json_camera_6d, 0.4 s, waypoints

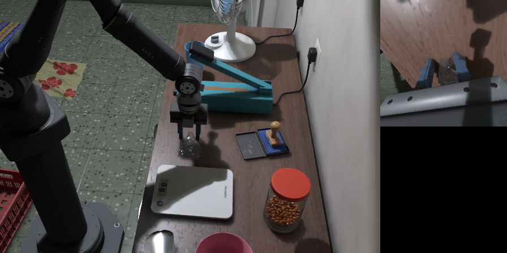R -2 29 1297, 0 72 69, 100 6 -7, 42. Camera 1759, 0 -72 -70
{"arm": {"position": [-0.002, 0.029, 1.297], "rotation": [0.097, -0.691, 0.716, 0.995, 0.064, -0.073], "gripper": 0.042}}

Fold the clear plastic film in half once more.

{"arm": {"position": [0.002, 0.034, 1.298], "rotation": [0.086, -0.695, 0.714, 0.996, 0.057, -0.064], "gripper": 0.050}}
